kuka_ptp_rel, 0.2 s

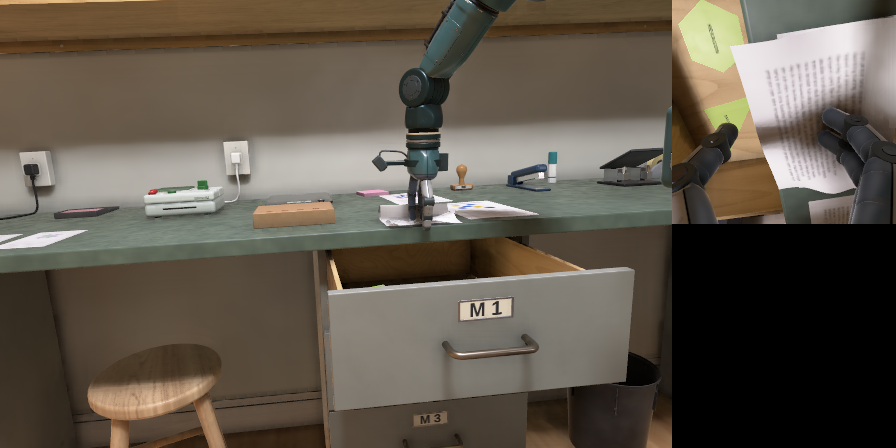R joints -35 0 57 79 -1 41 40, 514 316 199, 5 2 -100, 100 -7 5, 61, tips 0 -42 122, 10 35 123, -10 32 123. Torso joints 654. Camera -228 532 336, 98 -8 -18, -9 -99 -5

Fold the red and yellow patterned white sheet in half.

PTP_REL {A1 -2.54, A2 0.33, A3 -3.38, A4 9.25, A5 -8.13, A6 -9.22, A7 6.71}
GRIP(60.5)
